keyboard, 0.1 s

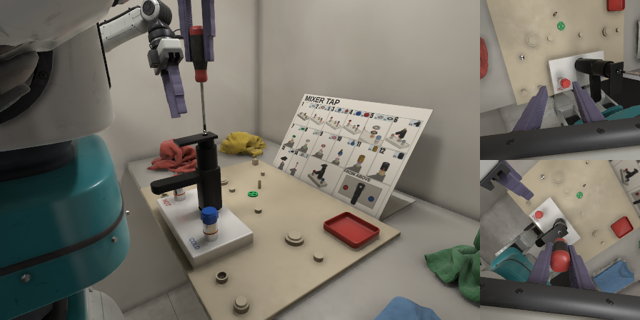R -79 -13 534, 0 100 -1, 97 0 -25, 29. L -168 121 678, 18 94 -29, 49 -34 -80, 50. Base. Camera 382, -1 36 93, 100 2 0

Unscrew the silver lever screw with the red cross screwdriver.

R> r1 e1 x28
